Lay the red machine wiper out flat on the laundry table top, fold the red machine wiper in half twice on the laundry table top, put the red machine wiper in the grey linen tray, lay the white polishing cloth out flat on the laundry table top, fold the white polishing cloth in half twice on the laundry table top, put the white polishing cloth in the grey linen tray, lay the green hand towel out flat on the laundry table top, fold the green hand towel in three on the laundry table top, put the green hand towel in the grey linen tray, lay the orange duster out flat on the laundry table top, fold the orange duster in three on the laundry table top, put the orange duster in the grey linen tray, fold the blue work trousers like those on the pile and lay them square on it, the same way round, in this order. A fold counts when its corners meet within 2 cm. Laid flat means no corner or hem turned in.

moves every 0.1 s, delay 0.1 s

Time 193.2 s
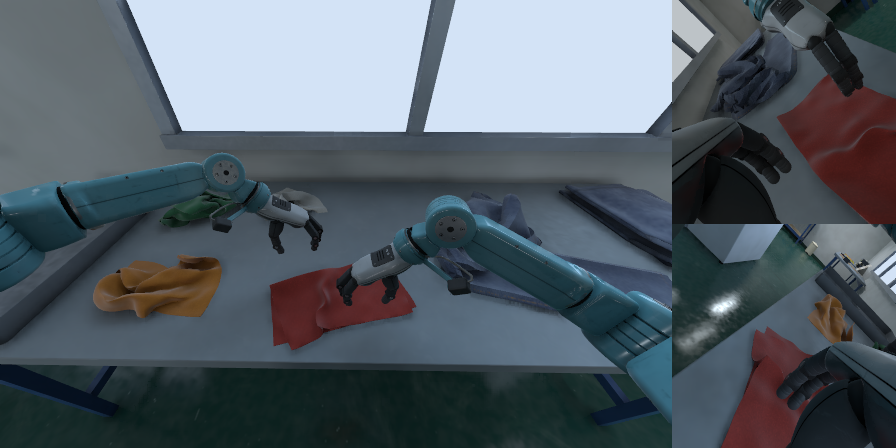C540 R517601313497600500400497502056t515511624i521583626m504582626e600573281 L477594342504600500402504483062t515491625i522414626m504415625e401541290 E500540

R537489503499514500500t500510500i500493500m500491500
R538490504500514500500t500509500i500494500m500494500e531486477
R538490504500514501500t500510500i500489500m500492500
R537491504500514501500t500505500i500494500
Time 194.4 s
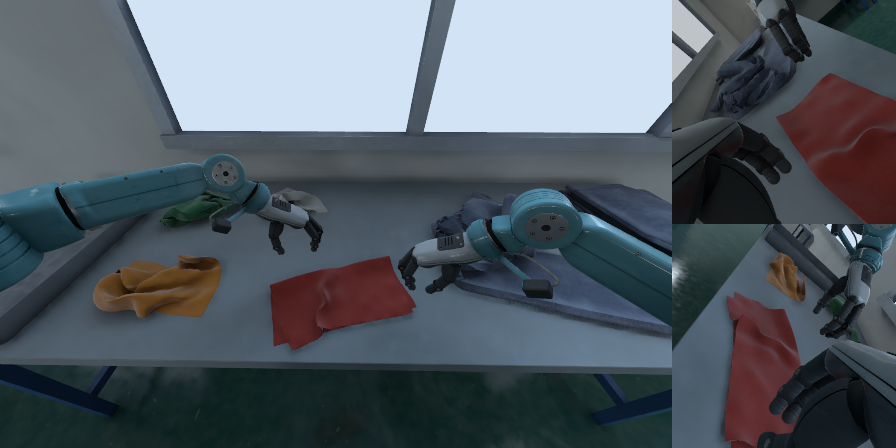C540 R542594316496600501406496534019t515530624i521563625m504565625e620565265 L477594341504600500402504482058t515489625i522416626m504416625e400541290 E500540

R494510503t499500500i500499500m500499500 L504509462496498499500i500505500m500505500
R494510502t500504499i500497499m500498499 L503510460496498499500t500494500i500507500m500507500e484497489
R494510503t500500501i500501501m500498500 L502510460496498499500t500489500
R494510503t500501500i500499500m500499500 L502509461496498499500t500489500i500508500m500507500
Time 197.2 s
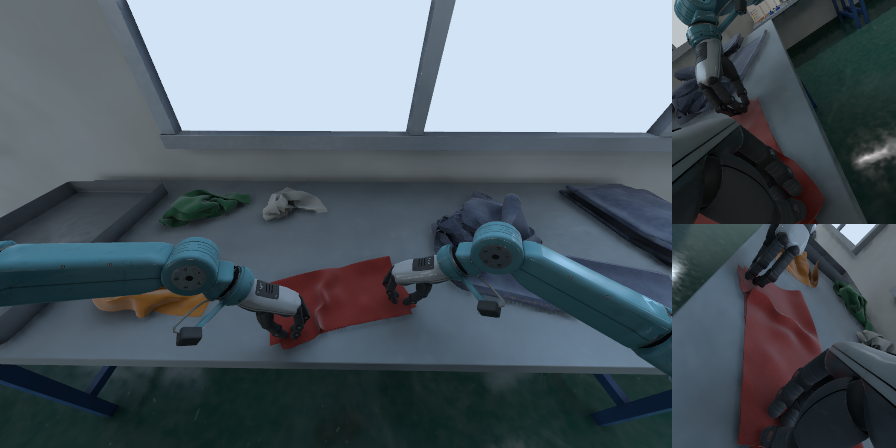C540 R536611319496600501406496534009t515536624i521559625m504559625e615573266 L475611300507599488402504479005t515463624i521443626m504442625e384545277 E500540

Rt500497501 L490502500500503501500
L490503500499503501500
Rt500496501 L490503500
L491503500499501501500m500502500e497498496
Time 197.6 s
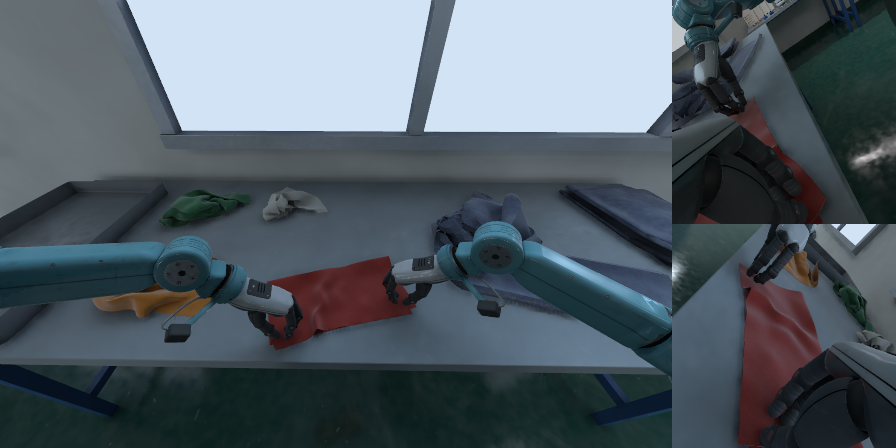C540 R536611319496600501406496534008t516536624i521559625m504559625e615573266 L472611300507599487402504482006t515464625i521443626m504442626e382546275 E500540

Lm500502499e499497499
Rt499495501
Lm500502499
hold
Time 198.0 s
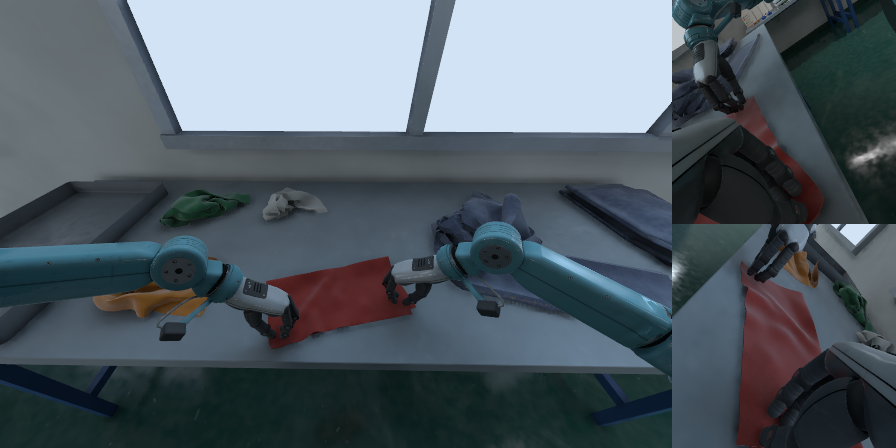C540 R536611319496600501406496534009t516535624i521559625m504559625e615573266 L471611300506599487402504483005t515463625i521443626m504443625e382545274 E500540

hold
Rt499495500
hold
Lt500502500
R502501501
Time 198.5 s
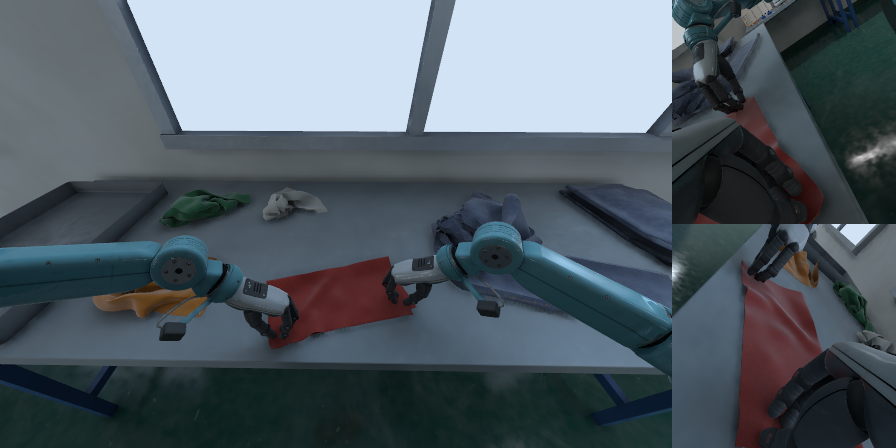C540 R536612319496600501406496534011t515534624i521559625m504559625e615573266 L470611300506599487402504483005t515463624i521443626m504443625e382545274 E500540

Rt500501500i500499500m500499500 L499504500
R501500501t500506499i500496499m500498499 L499504499
Rt500508498i500495498m500497499 Lm499501501
R502499501i500496499
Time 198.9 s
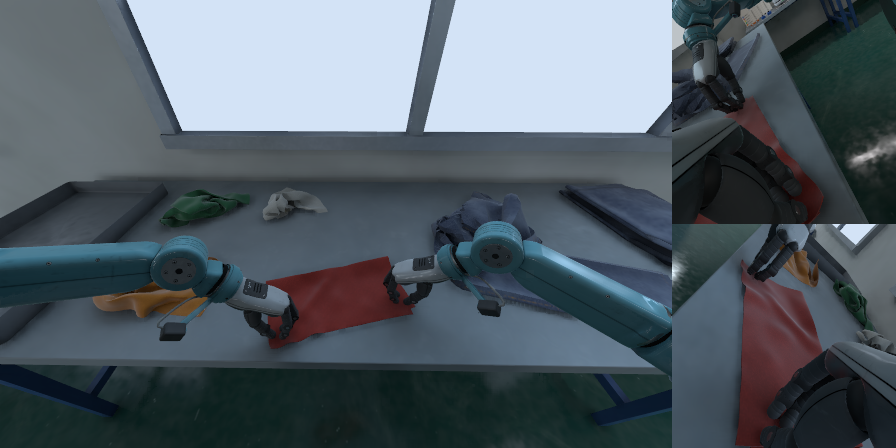C540 R537611319496600501406496534006t516537623i521557625m504558625e615573266 L470612300506599487402504483005t515464624i521443626m504444625e382545274 E500540

R504499502t500502500i500499500
R505500502t500494502i500505502m500503501 Lm500499501
R505500502 Lt500501501
R506500502 Lm500498501
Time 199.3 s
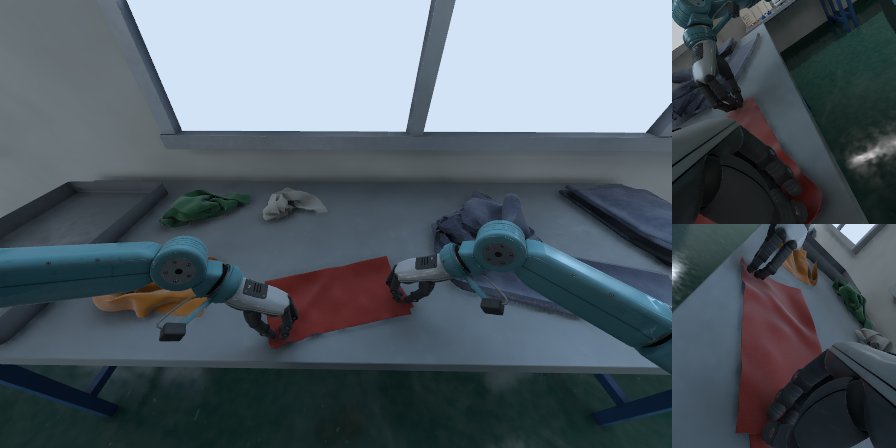C540 R539611320496600501406496534007t515536624i521558625m504558625e616572265 L470611300506599487402504483005t515464624i521443626m504445625e382545274 E500540

R505499501 L498503500
R503494500 L498497501m500498501
R502488500 L498490502m501498501
R502484500 L499484503t500501500
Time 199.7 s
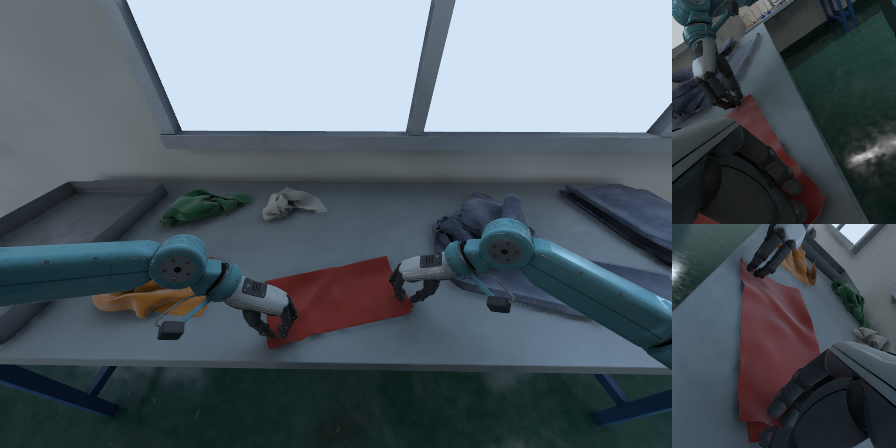C540 R540609320496600501406496534010t515534624i521560626m504559625e617571265 L470610301506599487402503483006t515464625i521443626m504443626e382544274 E500540

R503483500500501500500t500496500i500503500m500504500 L498482505501500500500t500502500i500497500m500497500
R507482502500504500500 L494482514503499501500t500507500i500492500m500492500
R511481504500507500500 L489482524505498501500t500501499i500498500m500498499
R513481504500508500500t500495500i500505500m500504500 L488481529505497502500t500505499i500495500m500495499
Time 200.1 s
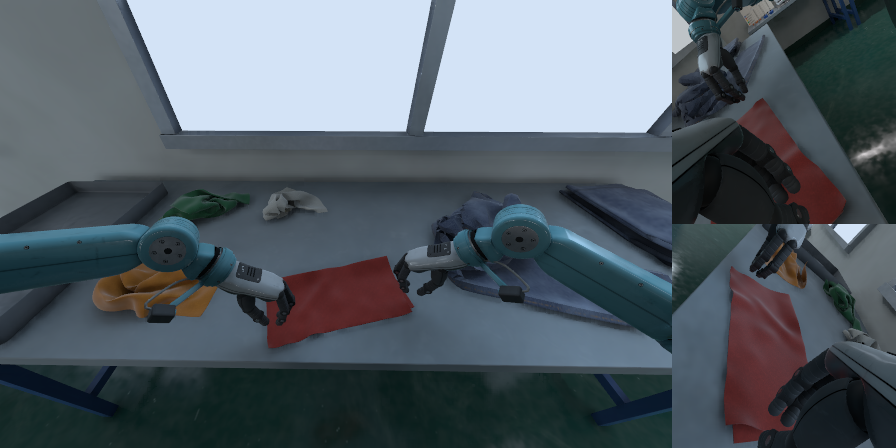C540 R543601321496600502408496539017t515531624i521562626m504563625e619568265 L467602307505599491402503481016t515468625i521438626m504438626e381541273 E500540

R514481504500508500500t500497500i500503500m500503500 L488482530506496502500t500501500i500498500m500499500e501489501
R514481505500508500500t500494500i500507500m500506500 L488482530506496502500t500507500i500493500m500493500
R512482505500507500500i500505500 L489484527506497502500t500511500i500489500m500489500
R506488503500504500500 L494490517t500516500i500485500m500486500
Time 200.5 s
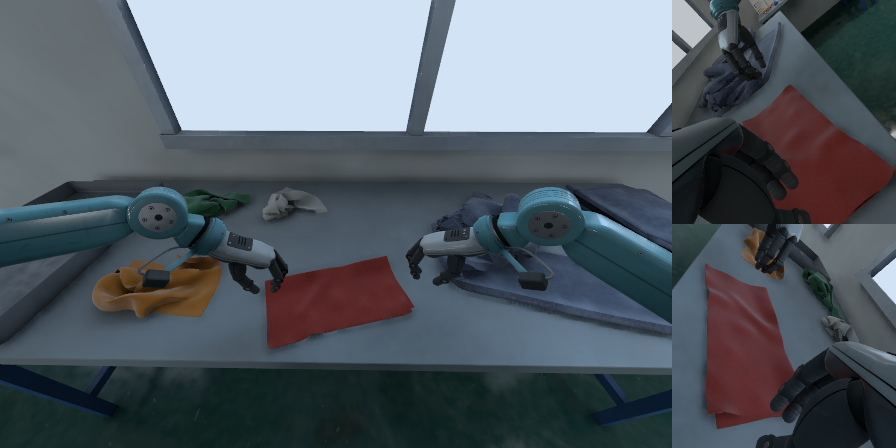C540 R548594322497600502413496548027t515526624i521568626m504568625e621564263 L463595318503600498403502477024t515472624i521434625m504433625e381538273 E500540

Re501494500 L498496506t500518500i500483500m500484500
Lt500518500i500482500m500482500
Lt500518500i500482500m500482500
Lt501514500i500487500m500484500
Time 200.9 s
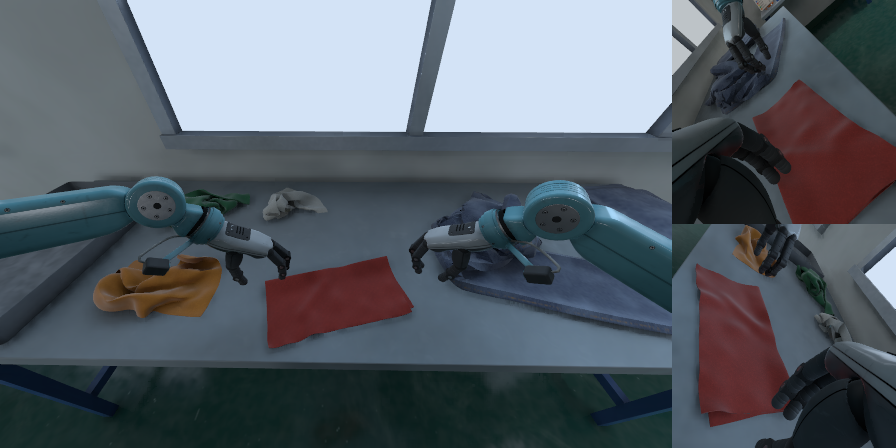C540 R549592323497600502414496550031t515524624i521570626m504570625e622562263 L462594321502600500403502476073t515497625i521408626m504409626e381537273 E500540

Lt500511500i500491500m500490500
hold
L504502500t500503500i500497500m500497500
L520507502
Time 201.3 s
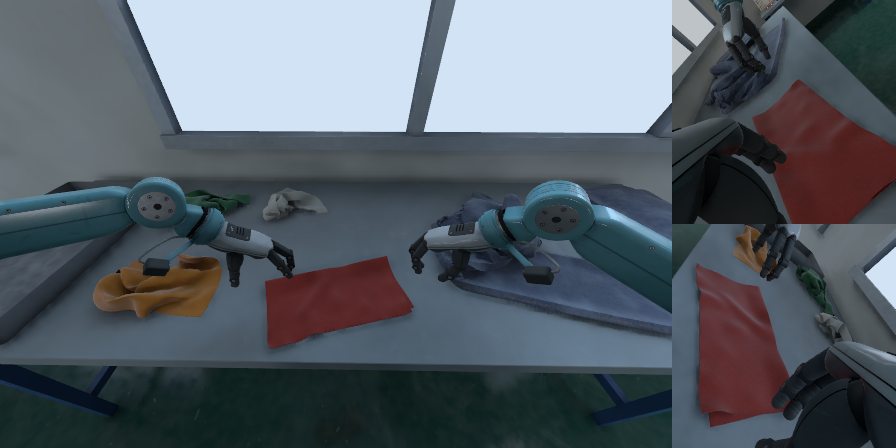C540 R549592323497600502414496550031t515524624i521570626m504570625e622562263 L462594321502600500403502477094t515508624i521399626m504399626e382537274 E500540

L536512503500499501500t500502499i500498499m500497499
L545514504m500498500
L546514505500499500500t500503499i500496499m500498500e533500528
L545514505500499500500e535500527
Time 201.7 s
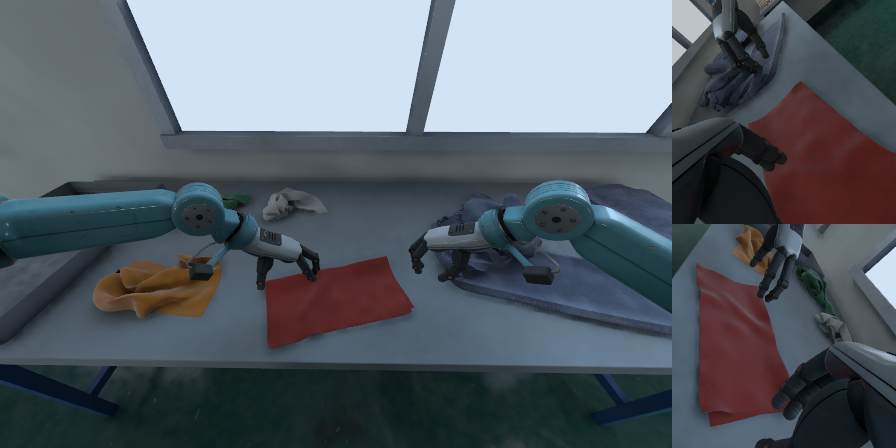C540 R549593323497600502414496550031t515524624i521570626m504570625e622562263 L479600322501600500403501475096t515510624i521400626m504396625e393538285 E500540

L545514504i500495499m500499500e536502525
L545515504501499500500t500502500i500496499m500498500e537505522
L541513504e535505518
L525508502500499499500
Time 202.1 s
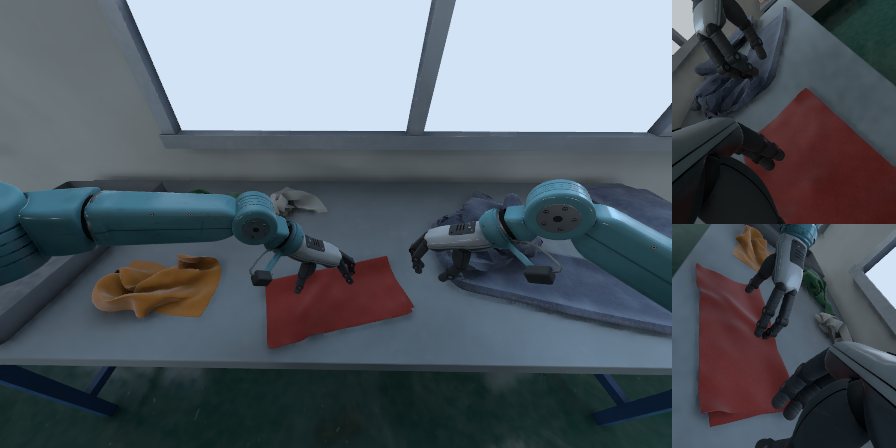C540 R549592323497600502414496550031t515524624i521570626m504570625e622562263 L498605324500600500403500474096t515513623i521395624m504394625e409539294 E500540

hold
R500500500
L499499500501500500500
hold
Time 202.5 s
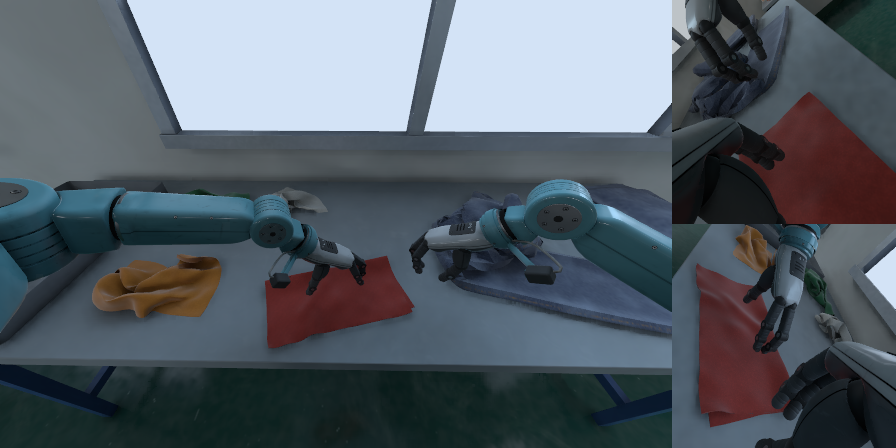C540 R549592323497600502414496550031t515524624i521570626m504570625e622562263 L500606324501600500404501474096t515513623i521396625m504394625e411539295 E500540

hold
L500503500
L500507500
L500510499
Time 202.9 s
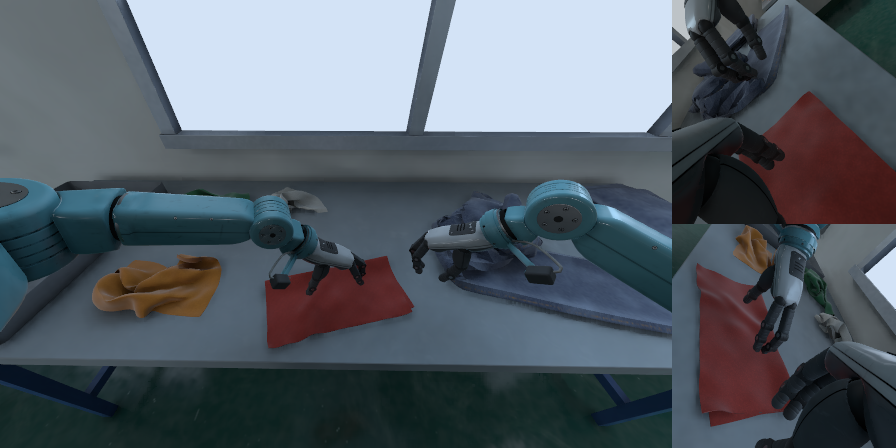C540 R549592323497600502414496550031t515524624i521570626m504570625e622562263 L500607324501600500404501474096t515513623i521396625m504394625e411540295 E500540

L500511499
L500511499
L500511500
L501508500
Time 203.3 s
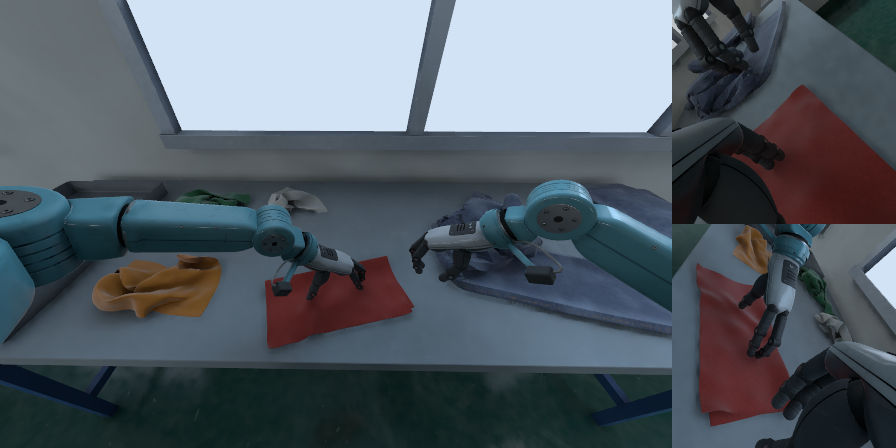C540 R549592323497600502414496550031t515524624i521570626m504570625e622562263 L500611324501600500404501474096t515513623i521396625m504394625e411542295 E500540

hold
hold
Lt500497501i500501500m500501500
Lt500495501
Lt500491502i500503501m500502500
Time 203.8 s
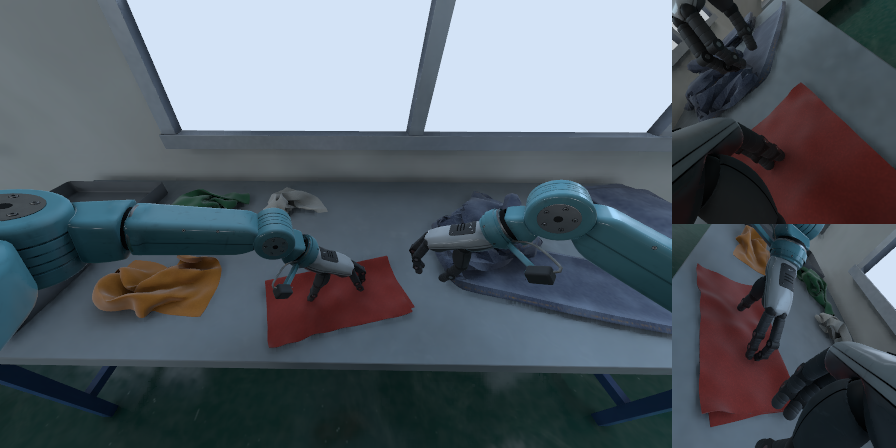C540 R549592323497600502414496550031t515524624i521570626m504570625e622562263 L500612324501600501404502474096t515512623i521398625m504394625e411543295 E500540

Lt500486504i500506502m500505501
Lm500506501
Lt501486503i500508502m500506501
Lt501487502i500507501m500505500
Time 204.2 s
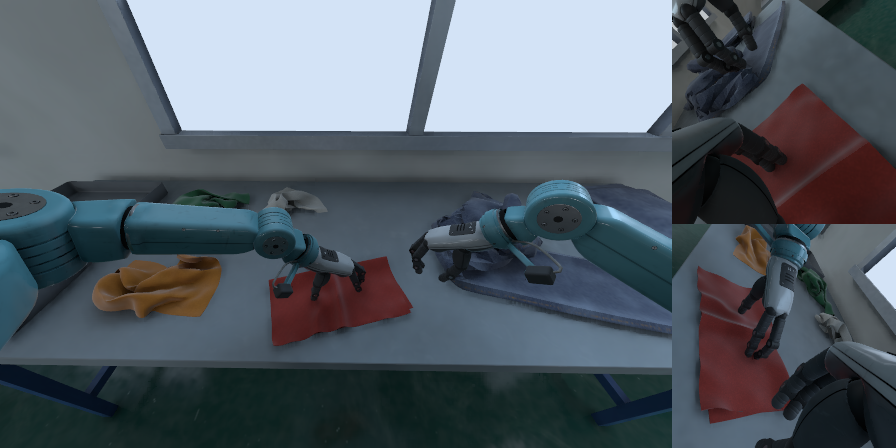C540 R549592323497600502414496550031t515524624i521570626m504570625e622562263 L500611324501600501404501474087t514503625i521403627m504399626e412543295 E500540

Lt501479501i500512501m500506500
L500504499t501476500i500514501m500507500
Lt502478499i500513500m500507500
Lt502484498i500510499m500506500
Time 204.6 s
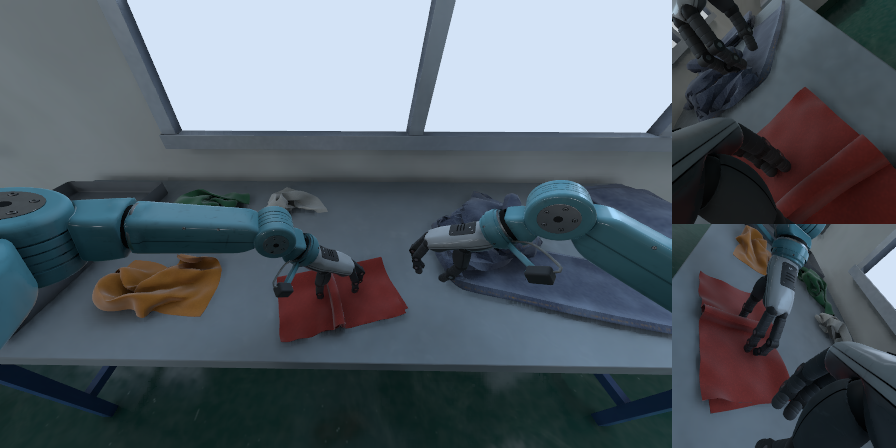C540 R549592323497600502414496550031t515524624i521570626m504570625e622562263 L500611324501600501404501474058t514484627i521415628m504407626e412542296 E500540

Lt502489497i500509498m500505499
Lt502482493i500517496m500518498
Lt501489495i500514496m500515498
L498504499500500500500t499507500i500500499m500504500
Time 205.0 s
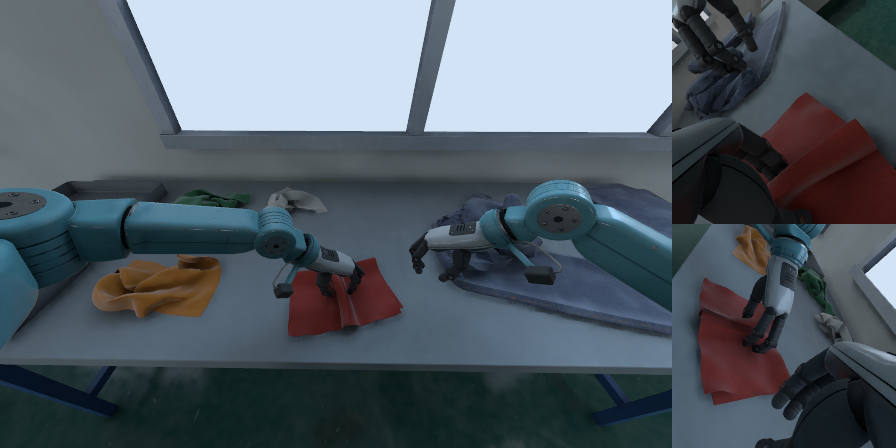C540 R549592323497600502414496550031t515524624i521570626m504570625e622562263 L500611324501600501404501474032t516468623i521426626m504416625e412543295 E500540

Lt498526503i500483501m500491501
Lt499528503i500480501m500489501
Li500486501m500494501
Li500497500m500502500
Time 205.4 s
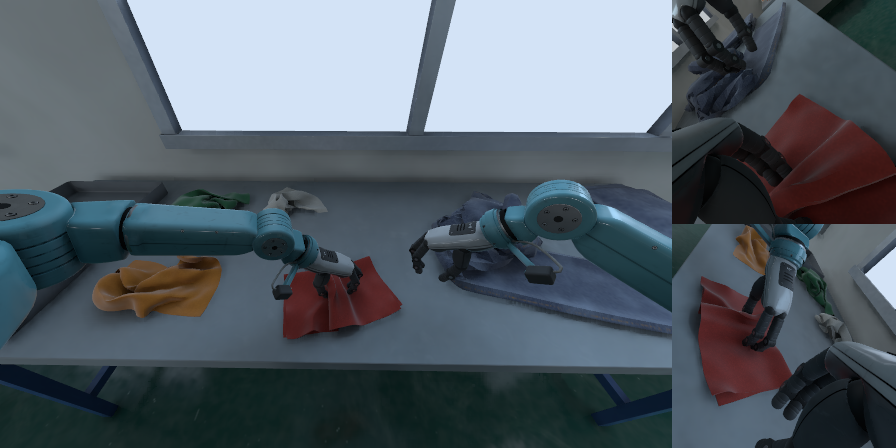C540 R549592323497600502414496550031t515524624i521570626m504570625e622562263 L500612324502600501404502474049t515482624i521419625m504416625e411543295 E500540

Lt500510500i500501500m500501500
Lm500501500
Lt501504500
Lt501495500i500504500m500503500
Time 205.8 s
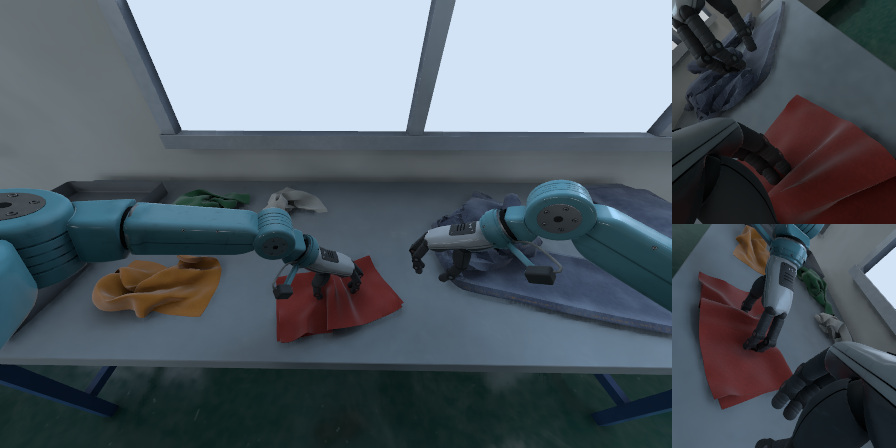C540 R549592323497600502414496550031t515524624i521570626m504570625e622562263 L500612324501600501404501474063t514494624i521416625m504416625e411543295 E500540

hold
Lt501494500m500503500
Lt500494500
Lt501493500i500504500m500502500
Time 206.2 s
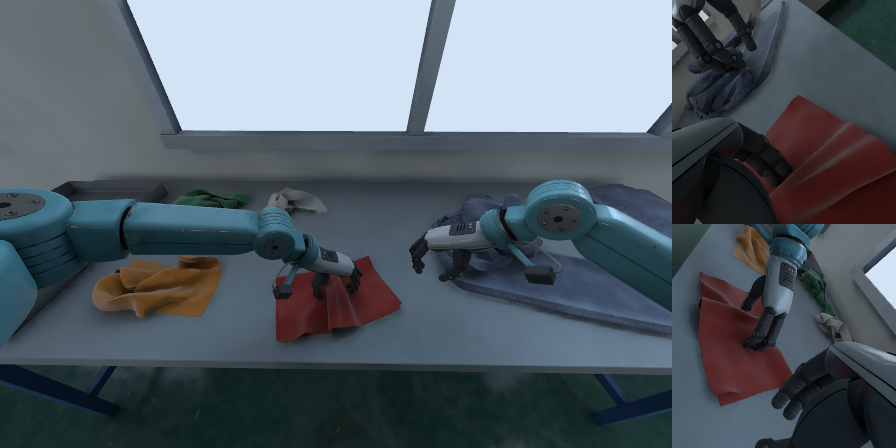C540 R549592323497600502414496550031t515524624i521570626m504570625e622562263 L500612324501600501404501474058t515492624i521419625m504419625e411543295 E500540

L499503500t501485499i500509499m500505499
Lt502480498i500513498m500507499
Lt501486499i500510499
Lt500494500i500505500m500505500
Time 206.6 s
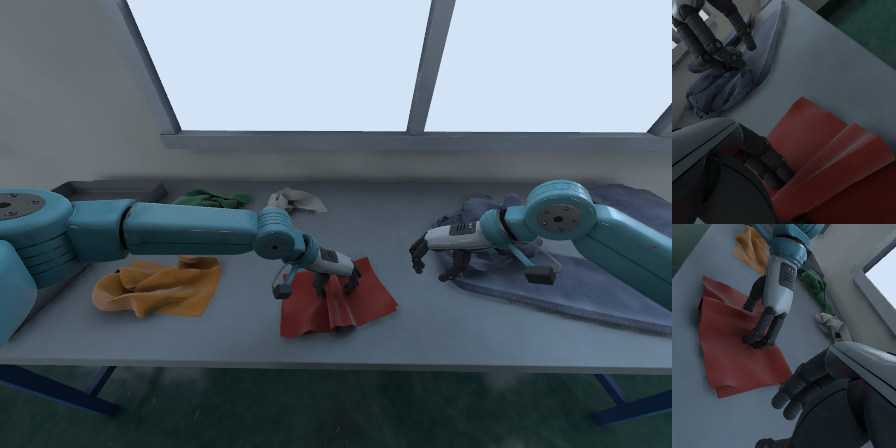C540 R549592323497600502414496550031t515524624i521570626m504570625e622562263 L500612324501600501404501474034t516476623i521429624m504425624e411543295 E500540

Lt500501501m500504501
hold
Lm500503501
Lt500502501m500502500
Li500500501
Lt500503501m500501500
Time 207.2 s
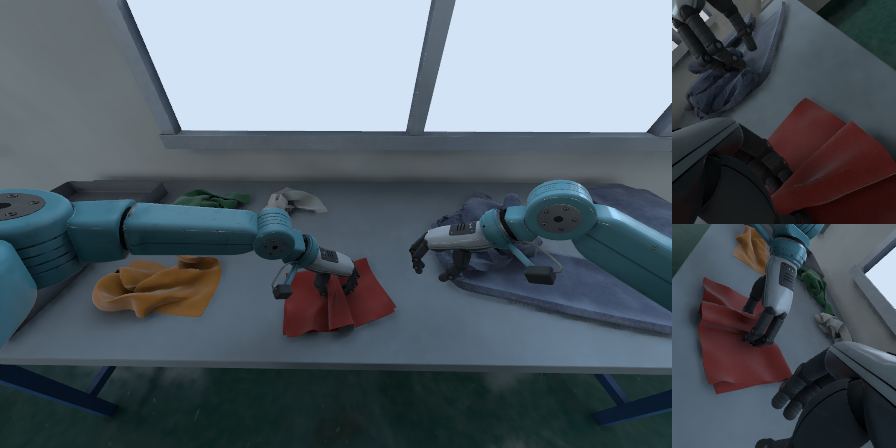C540 R549592323497600502414496550031t515524624i521570626m504570625e622562263 L500612324501600501404502474028t516474624i521432625m504431625e411543295 E500540

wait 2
L499503499t500504500i500497500m500498500
Lt500502500i500498500m500499500
hold
Lt500497500i500504500m500504500
L499502500t500497501
L499502500500500499500t500492500i500506500m500509500
Lt500495500m500504500
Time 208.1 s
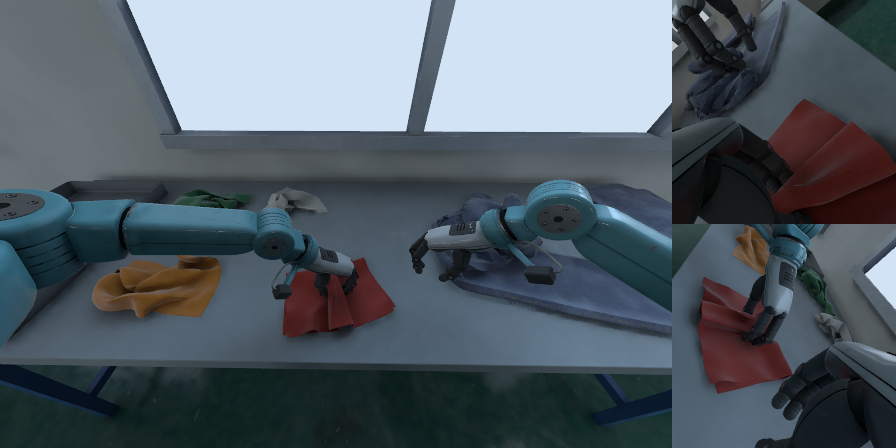C540 R549592323497600502414496550031t515524624i521570626m504570625e622562263 L500611324502600501404502474022t515472624i521435625m504435625e411543295 E500540

Li500504500m500505500
Lt500497500i500504500m500505500
Li500504500
Lt500496500i500505500m500506500
